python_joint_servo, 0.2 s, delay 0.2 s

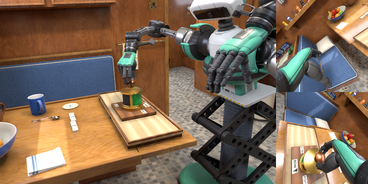R joints 137 65 -117 119 102 -50 1, 495 -152 180, 0 0 -100, 65 76 0, 37, tips 15 20 124, 24 71 126, 6 72 125, -10 41 57, -22 41 52. L joints 28 67 35 124 77 -110 20, 410 400 300, 0 0 -100, -100 0 0, 96, tips 15 12 123, 21 -106 124, 4 -106 125, -13 -107 122, -28 -104 102. Torso joints 155. Base. Camera 807 832 471, -31 -89 -32, -94 35 -5
right.servo_j([2.383, 1.143, -2.039, 2.086, 1.788, -0.867, 0.016])
right.gripper.move(0.037)
right.move_thumb(0.015, 0.020, 0.124)
right.move_index(0.024, 0.071, 0.126)
right.move_middle(0.006, 0.072, 0.125)
right.move_ring(-0.010, 0.041, 0.057)
right.move_little(-0.022, 0.041, 0.052)
left.servo_j([0.483, 1.166, 0.609, 2.165, 1.345, -1.911, 0.355])
left.gripper.move(0.096)
left.move_thumb(0.015, 0.012, 0.123)
left.move_index(0.021, -0.106, 0.124)
left.move_middle(0.004, -0.106, 0.125)
left.move_ring(-0.013, -0.107, 0.122)
left.move_little(-0.028, -0.104, 0.102)
torso.move(0.155)
base.move(0.000, 0.000, 0.000)

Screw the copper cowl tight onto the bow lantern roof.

right.servo_j([2.384, 1.051, -1.992, 2.259, 1.237, -1.176, 1.196])
right.gripper.move(0.022)
right.move_thumb(0.017, 0.030, 0.122)
right.move_index(0.023, 0.063, 0.124)
right.move_middle(0.006, 0.066, 0.124)
right.move_ring(-0.011, 0.042, 0.056)
right.move_little(-0.021, 0.041, 0.051)
left.servo_j([0.483, 1.164, 0.611, 2.166, 1.344, -1.913, 0.355])
